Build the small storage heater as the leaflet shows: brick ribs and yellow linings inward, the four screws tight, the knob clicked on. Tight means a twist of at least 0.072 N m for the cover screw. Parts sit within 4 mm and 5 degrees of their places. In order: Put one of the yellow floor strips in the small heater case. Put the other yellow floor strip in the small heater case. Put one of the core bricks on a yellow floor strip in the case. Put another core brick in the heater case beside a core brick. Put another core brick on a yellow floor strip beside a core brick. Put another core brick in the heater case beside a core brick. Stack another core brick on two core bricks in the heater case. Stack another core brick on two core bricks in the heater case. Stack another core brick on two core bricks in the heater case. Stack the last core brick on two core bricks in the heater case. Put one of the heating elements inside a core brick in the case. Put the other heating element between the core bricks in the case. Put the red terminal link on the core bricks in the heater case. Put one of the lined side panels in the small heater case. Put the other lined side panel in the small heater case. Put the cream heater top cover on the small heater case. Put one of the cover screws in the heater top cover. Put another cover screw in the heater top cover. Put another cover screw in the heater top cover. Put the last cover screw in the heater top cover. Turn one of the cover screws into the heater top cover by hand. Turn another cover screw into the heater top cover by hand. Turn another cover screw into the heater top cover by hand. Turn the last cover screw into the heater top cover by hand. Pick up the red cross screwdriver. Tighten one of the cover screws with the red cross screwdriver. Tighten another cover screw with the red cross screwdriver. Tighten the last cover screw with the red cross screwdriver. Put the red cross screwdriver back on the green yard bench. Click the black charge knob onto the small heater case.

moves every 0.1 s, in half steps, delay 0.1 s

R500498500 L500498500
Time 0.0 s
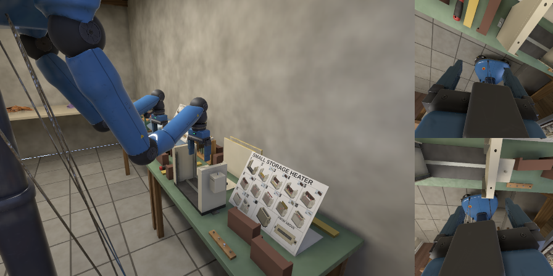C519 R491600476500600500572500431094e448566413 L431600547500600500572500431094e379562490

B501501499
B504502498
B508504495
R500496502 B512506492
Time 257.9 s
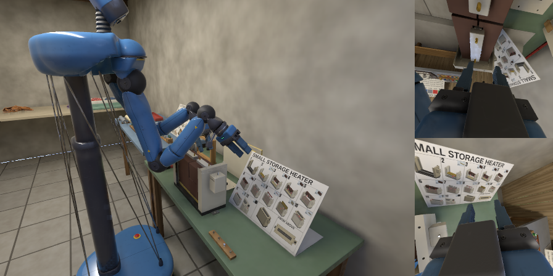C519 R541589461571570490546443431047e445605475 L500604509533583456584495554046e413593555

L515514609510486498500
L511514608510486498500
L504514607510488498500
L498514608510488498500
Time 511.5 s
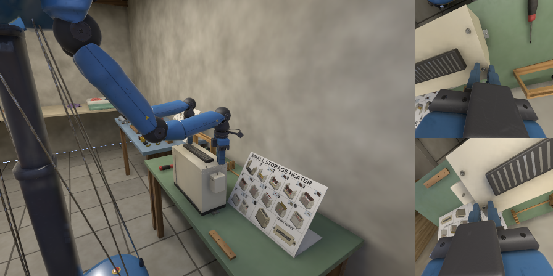C519 R516612486499600500467500595020e453556439 L473612556500600500487500599020e401556522

hold
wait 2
R500496498500500500480 L500496500500500500480
hold
hold
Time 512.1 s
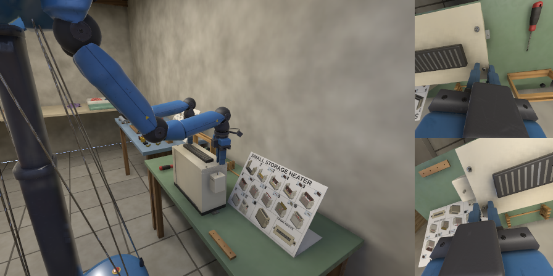C519 R516612486499600500458500591020e453556439 L473612555500600499478500597020e401556522

R498494500 L500494500
hold
hold
hold
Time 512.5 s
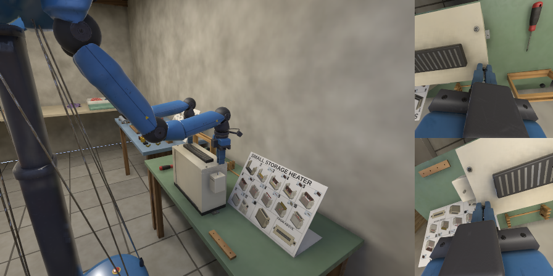C519 R516612486499600500458500591007e453556439 L473612556500600499478500597009e401556522

hold
R500494500500524500500 L500496498500526498500
R500494500500570500500 L500496498500570498500
R500494500500600500500 L500496498500598500500
R500494500500606500500 L500496498500608500500
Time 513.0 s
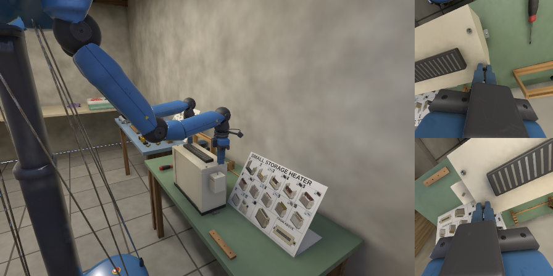C519 R516612486499600500482500598007e453556439 L473612556500600500503500600008e401556522

R500494500500608498500 L500496498500610500500
R500494498500610498500 L500494500500608500500
R500494498500610500500 L500494500500608500500
R500494498500608500500 L500494500500608500500
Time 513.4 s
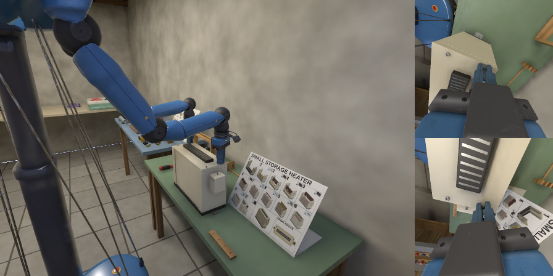C519 R516612486500600500561500580007e452556438 L473612556500600500576500565008e401556522

R500494498500608500500 L500494500500610500500
R500494498500608500500 L500494500500610500500
R500494498500608500500 L500494500500608500500
R500494498500610500500 L500494500500608500500
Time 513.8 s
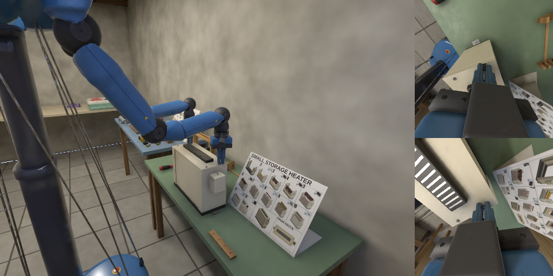C519 R516612486500600500600500509007e452556438 L473612555500600500599500487008e401556522

R500494498500610500500 L500494500500608500500
R498494498500608502500 L500494500500610500500
R498494498500608502500 L500494500500610500500
R498494498500610500500 L502494500500608500500
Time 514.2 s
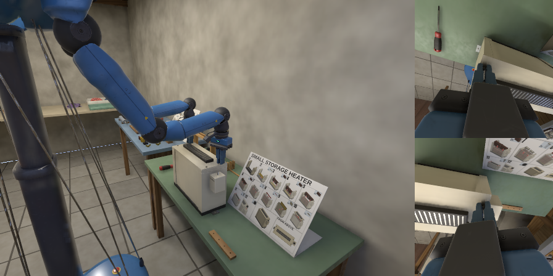C519 R516612486501600500573500432007e452556438 L473612556499600500557500418008e401556522

R498494498500610500500 L502494500500608500500
R498494498500608500500 L502494500500610498500
R498494498500608502500 L502494500500610498500
R498494498500608502500 L502494500500608498500
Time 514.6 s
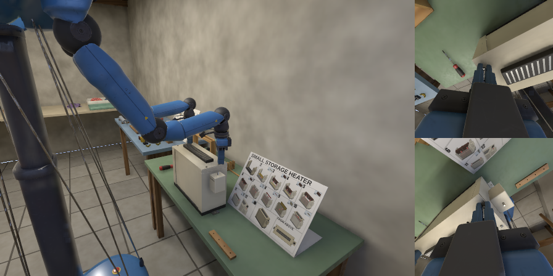C519 R517612486501600500498500400007e452556438 L473612556499600500477500403008e401556522

R498494498500608500500 L502494500500608498500
R498494498500610500500 L502494500500608498500
R498494500500610500500 L502494500500608498500
R498494500500608502500 L502494498500610498500
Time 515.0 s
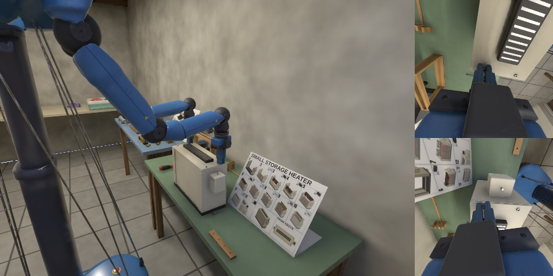C519 R516612486501600500425500434007e452556438 L473612556500600500413500451008e401556522

R498494500500608500500 L502494498500610498500
R498494500500608500500 L502494498500608500500
R498494500502608500500 L502494498500608500500
R498494500502610500500 L502494498500610498500
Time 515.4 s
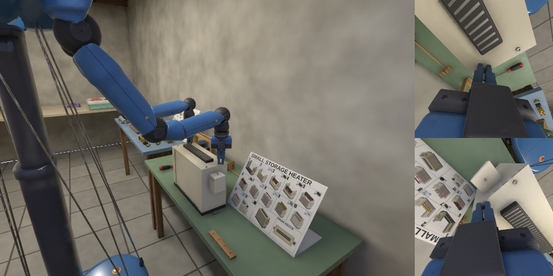C519 R516612486500600499401500512007e452556439 L473612556500600500405500532008e401556522

R498494500500584500500 L500494498500584498500
R500494500500540500500 L500494498500540498500
hold
hold
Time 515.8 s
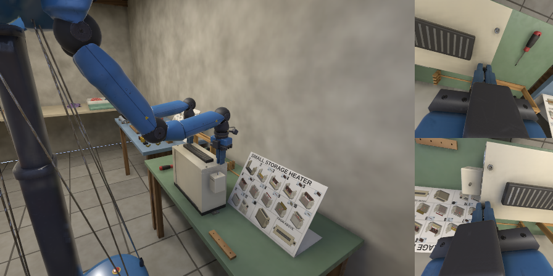C519 R516612486500600500424500565007e452556438 L473612556500600500440500580008e401556522

R500494500500500500514 L500494498500500500515
R500494500500500500513 L500494498500500500512
hold
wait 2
L500496500
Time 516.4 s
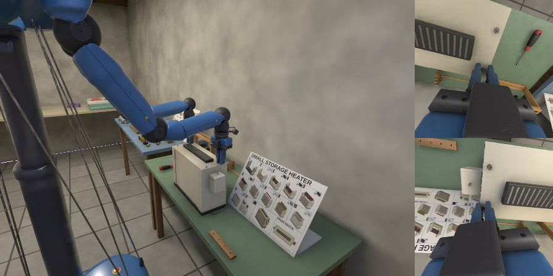C519 R516612486500600500425500566010e452556439 L473612556501600500440500580016e401556522

R498492498 L500494500
R498480498 L500480500
R500468500 L500468500
R500462500 L498462500
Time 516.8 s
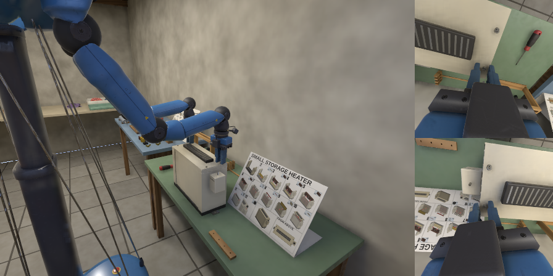C519 R516611486500600500425500566020e452556438 L473611555500600500440500580020e401556522

R500464500 L498464500
R500478498 L500476500
R498490498
hold
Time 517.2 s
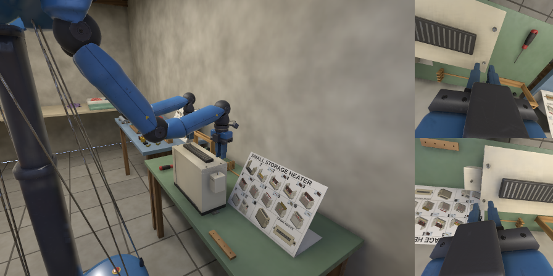C519 R516604486500600500425500566020e453556439 L473605555501600500440500580020e401556522

hold
R507496484502496500500
R514496465502492498500
R521494439503490493500
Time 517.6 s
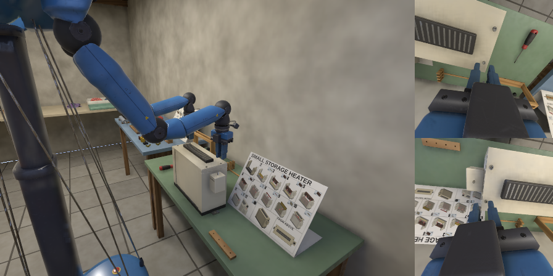C519 R517604484500600500423500564020e453556438 L473605556500600500440500580020e401556522

R527494417504486491500
R527494405502484491500
R522492402502482491500
R514490402500482490500
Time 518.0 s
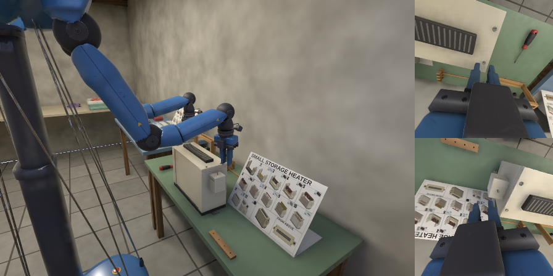C519 R523604466506600503417503555020e450560429 L473605555500600500440500580020e401556522

R508488403498484490500
R503486402498484490500
R499484402498482488500
R491484402496482489500
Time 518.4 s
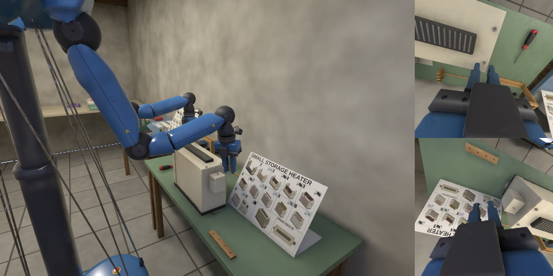C519 R524602444514599505411510544020e443565419 L473605556500600500440500580020e401556522

R485482403494482489500
R481480404491484487500
R476478405491484487500
R470476410490482490500
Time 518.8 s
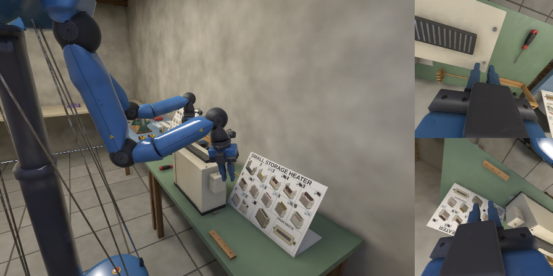C519 R520599422523597503407521531020e434568412 L473605555500600500440500580020e401556522

R468474417488484490500
R471478436490488492500
R480484461493492495500
R490492481
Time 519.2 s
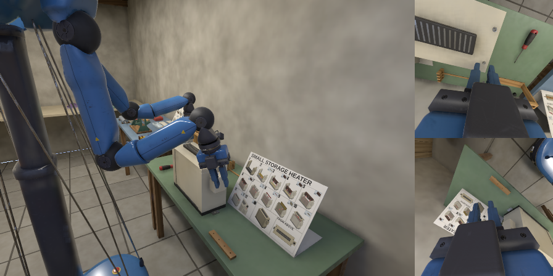C519 R514595406529596499406529518020e424570409 L473604555501600500440500580020e401556522

hold
hold
hold
R500494500
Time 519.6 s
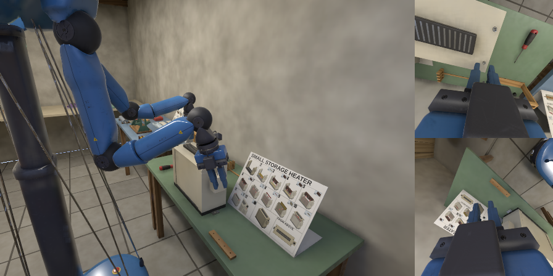C519 R513595404529596498406529517020e423570409 L473605556500600500440500580020e401556522

B503503500
B509509500
B516516500
L502500508498500500500 B521522501
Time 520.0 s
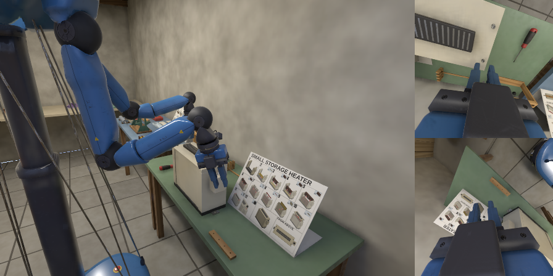C519 R514594407529596499406529518020e423570411 L474604558501600501440500580020e402556524

R502496512 B526527501
B529530501
B531532501
B532533501
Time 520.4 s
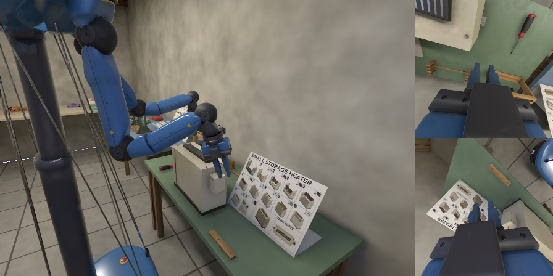C519 R518594426529596498406529517020e427570427 L478605576500600500440500580020e405556540

B532532501
B530530501
B527528500
B523524500
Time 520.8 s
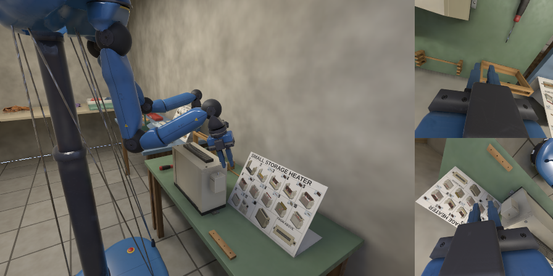C519 R522594445529596498406529517020e431570447 L482605596500600500439500580020e409556559

B518519501
B512513501
B506506500
hold
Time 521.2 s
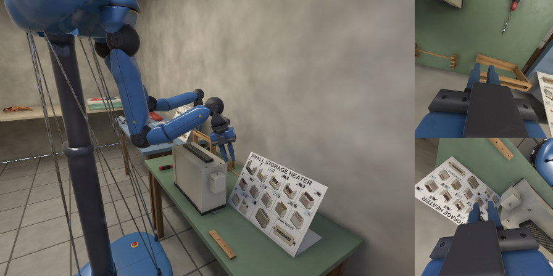C519 R525594456529596498406529517020e434570458 L484605607500600499439501579020e412556571

hold
hold
hold
hold
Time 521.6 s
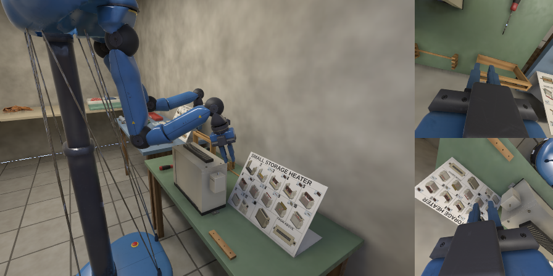C519 R524594454529596498406529517020e434570459 L484604605500600500439500580020e412556572

hold
hold
hold
hold
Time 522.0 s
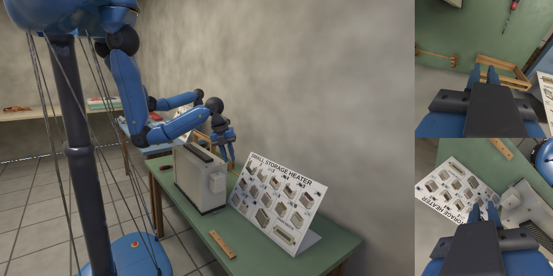C519 R524594455529596498406529517020e434570459 L484605606500600500439501579020e412556572

R500498498 L494506499500488500505
L488518502500472502500
L481530506498456502500
L475540507498442500503
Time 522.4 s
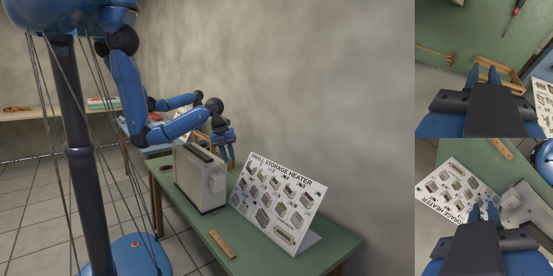C519 R524595455529596498406529517020e434570459 L482608606500600500428500570025e411557571

L471546506500434500500
L470544504502434502503
L468544502500434502500
L468542502500434502504
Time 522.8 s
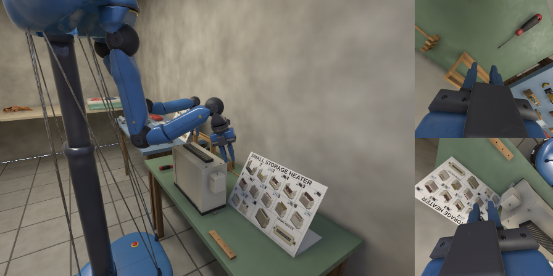C519 R524595455529596498406529517020e434570459 L476619607499600499404499527031e406559570

L468544502500434502500
L467544500500434502503
L465542499500434502500
L465540499502432502503
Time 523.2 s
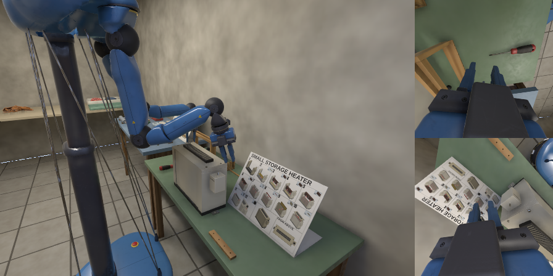C519 R524595455529596498406529517020e434570459 L468630607498600498403498476038e401562569

L463542497502432502500
L462542495502434502503
L462540495500434502500
L462538495500434502503
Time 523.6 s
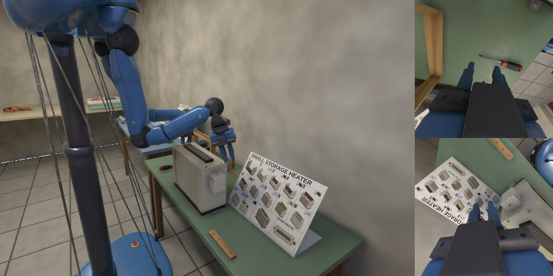C519 R524595455529596498406529517020e434570459 L460640607497600499427497431044e395564567

L460540493502434502500
L460540491502434502504
L459538490502434502500
L459536490502434502503
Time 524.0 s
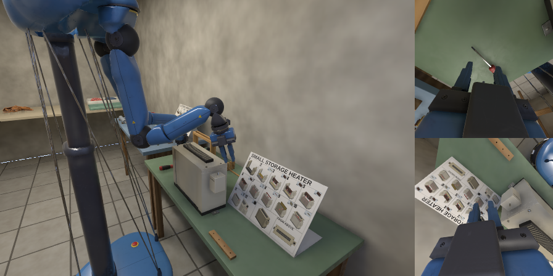C519 R524595455529596498406529517020e434570459 L452650605497600498471497404051e390566565

L459536490502434502500
L459534488500434502503
L459534486500434502500
L459532486503438504500
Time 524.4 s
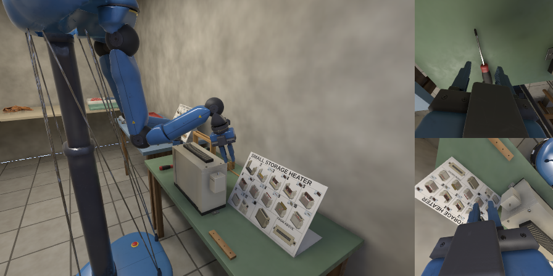C519 R524595455529596498406529517020e434570459 L443657603497600498515498401057e385568562

L467524488502452502500
L478514492502468502500
L489504496500484500500
L498498498500494500504
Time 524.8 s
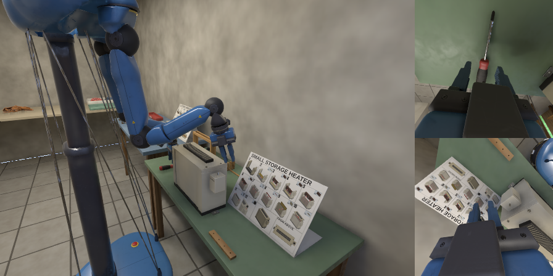C519 R524595455529596498406529517020e434570459 L436664600496600498552500414057e381569560

hold
hold
hold
hold
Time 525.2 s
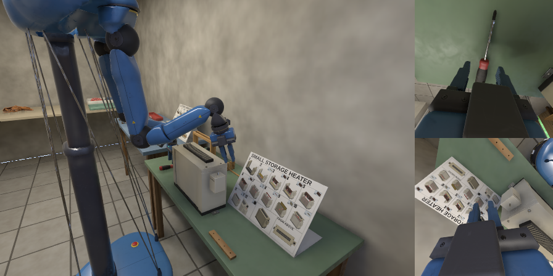C519 R524595455529596498406529517020e434570459 L436664600496600498553500415061e381569560

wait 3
L500510498500502500503
L497524496500504500500
L497536496
L500540500500502500494
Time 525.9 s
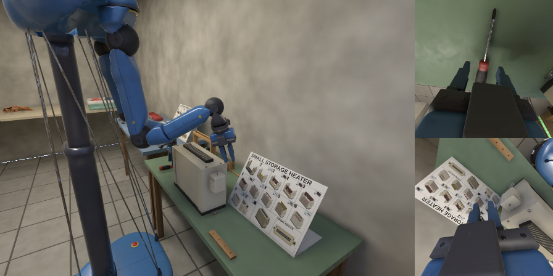C519 R524595455529596498406529517020e434570459 L436667600496600498551500414064e382569561

L500528500
L500512500
L500500500500500498504
hold
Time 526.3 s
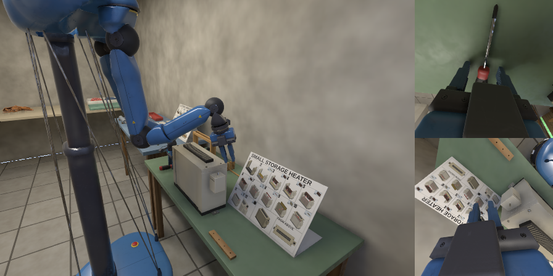C519 R525595455529596498406529517020e434570459 L436675600496600498551500414058e386567564

hold
L500496500500500500460
L500496500500500500460
L500496500500500500460
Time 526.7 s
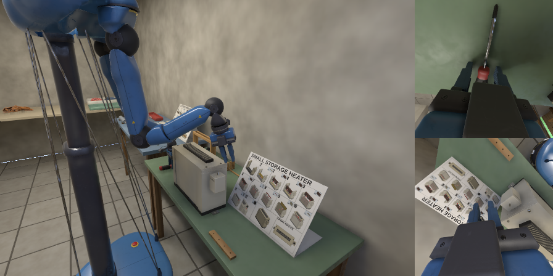C519 R524595455529596498406529517020e434570459 L436675600496600498551500414044e386567564

L500496500500500500471
L500494500
L500488500
L500480498
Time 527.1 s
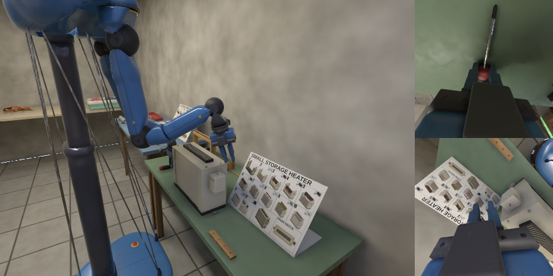C519 R524595455529596498406529517020e434570459 L436675600496600498551500414026e386567564

L500466498
L498456500
L498458500
L500468500
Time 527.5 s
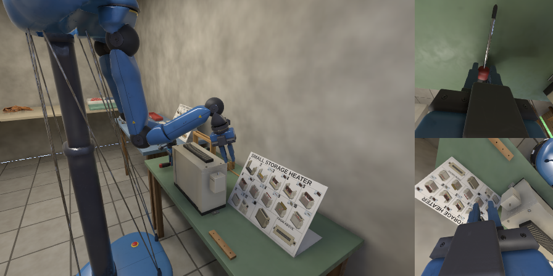C519 R524595455529596498406529517020e434570459 L436668600497600498551500414026e382568561

L500480500
hold
hold
hold
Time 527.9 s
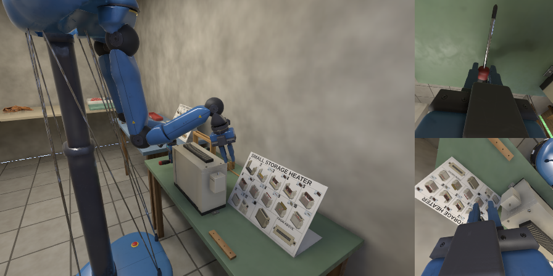C519 R524595455529596498406529517020e434570459 L435665600496600498551500414026e380569559

hold
hold
R501492514504496499504 L513482502500494498500
R503488534512490500507 L527464503499488496500
R504480562520480498500 L542442504500482492500
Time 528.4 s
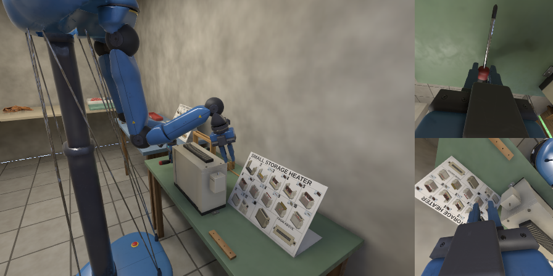C519 R525594456530596500406529516020e434570459 L437664600497600497552499415026e380569560

R505474587526474497512 L553422502500476488500
R499466598530470498500 L557410497500474488500
R493458601534466497506 L555406491497474486500
R487454600534464497500 L554406485495472485500
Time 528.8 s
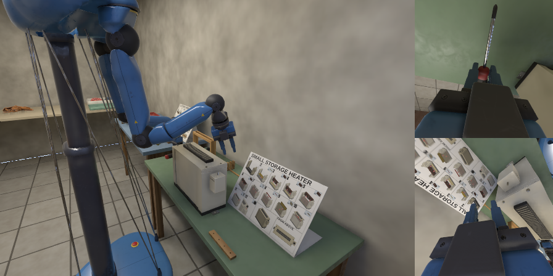C519 R525590474529593522404529504032e436569459 L447648600505600498566495425026e380569559

R478450598534464497505 L553408482493468483500
R471446595534464497500 L557410477490466481500
R467442592532464498506 L559412470488464480500
R461438585532462498500 L563414466486462478500
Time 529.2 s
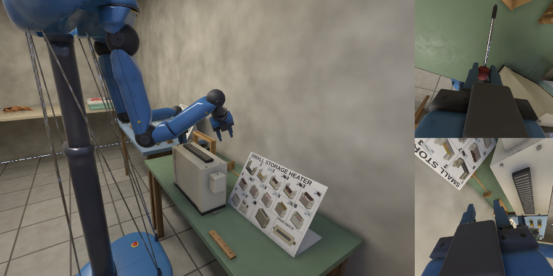C519 R521580495521583552406532485043e439569460 L460629596519598496580482443026e380569558

R454434580532462498505 L564416463482458479500
R449430573532462498500 L563418457477458478500
R444428568532460498506 L560420452475458478500
R442430558532460498500 L555418447472460479500
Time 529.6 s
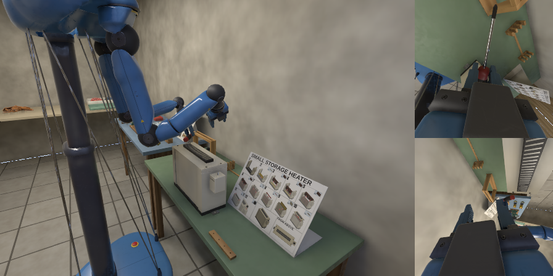C519 R511567513504568573414540468054e442569461 L474611587536593491589463474026e382569557

R442434548528462499500 L552416443468462480500
R455448533522472500500 L546414440464464482500
R471464518515482501500 L539414439462466483500
R485480507 L533414439462470485500
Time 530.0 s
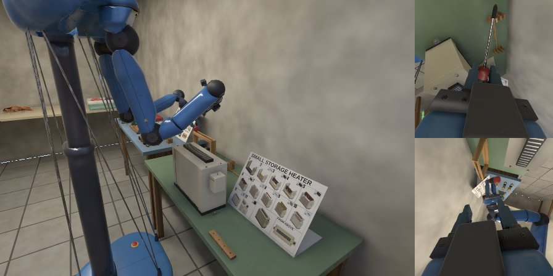C519 R500554524484552584425549456060e444568463 L485593575553583484585449511026e383569557

R496492503502498500505 L527420442463474489500
R500496500 L518438456470482492500
L509460472480488494500
L504480487
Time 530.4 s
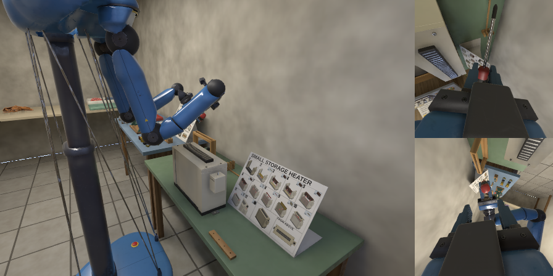C519 R498552525481550585426550454060e445568463 L491577563564573475575449541026e385568556

R498496500500500500505
R498496500500500500497 L500494500498500500500
hold
hold
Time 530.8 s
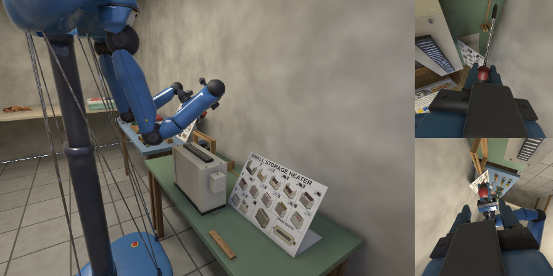C519 R498552525481550585426550454065e445568463 L492575561565571473573450545026e385568556

hold
hold
R500494500
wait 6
R498496500
hold
hold
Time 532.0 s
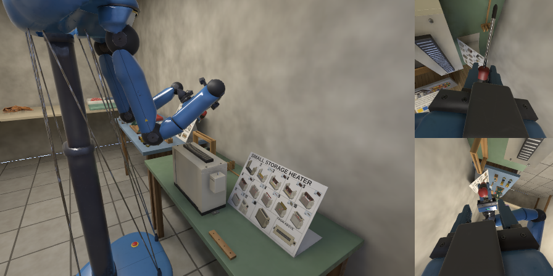C519 R498552525481550585426550454062e445568463 L492575561565571473574450545026e385568556

hold
R497504515
R494512530
R489524549
R486532564500500500496
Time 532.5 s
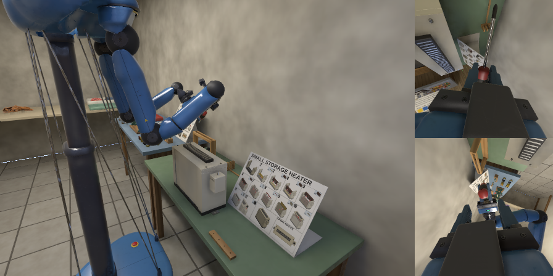C519 R497554528481550585426550454062e443568464 L492575561565571473574450545026e385568556

R484532566
R485530560502500500492
R486528556
R487526551500500500496
